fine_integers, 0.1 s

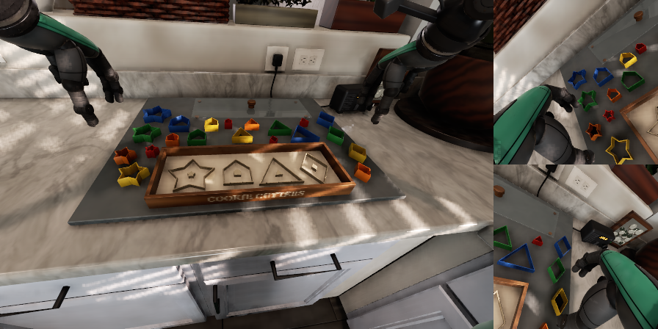R 482 -333 158, 2 0 -100, 92 -38 2, 70, tips 15 4 125, 24 89 126, 7 89 126, -10 40 66, -21 39 59. L 508 194 164, 0 0 -100, -100 6 0, 70, tips 15 -4 124, 24 -89 125, 6 -89 125, -10 -40 66, -22 -39 59. Base. Head -11 31. Camera 163 10 317, 72 -17 -67, -18 -98 6
48196,-33333,15800,26011,17410,168,7046,1506,379,12463,2394,8910,12568,650,8940,12556,-973,3989,6597,-2103,3883,5923,50780,19437,16428,-21543,22825,-27,7040,1502,-394,12428,2372,-8920,12514,647,-8946,12506,-964,-4011,6589,-2150,-3930,5950,0,0,0,-1852,5497

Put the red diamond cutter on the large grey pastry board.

47589,-34566,16507,25619,18077,106,7059,1510,372,12462,2389,8915,12557,646,8903,12554,-982,4008,6550,-2078,3884,5840,50812,19478,16395,-21542,22823,-36,7054,1509,-401,12430,2423,-8964,12507,644,-8963,12507,-966,-4015,6576,-2101,-3899,5952,-4,0,-2,-1836,5492
